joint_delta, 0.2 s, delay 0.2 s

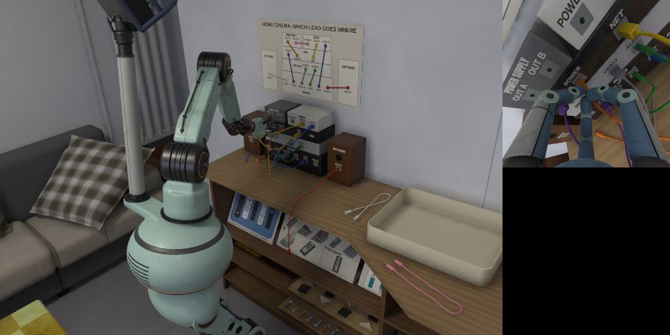R joints -30 43 103 50 -47 141, 636 228 184, 90 -10 -42, -43 -17 -89, 3, tips 0 -11 146, 7 5 138, -7 4 139. Torso joints 277. Base. Camera -691 -986 923, 62 64 -45, 69 -72 -7

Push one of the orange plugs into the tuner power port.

R505504487501508493497t500504498i492497495m508497494 B500500500
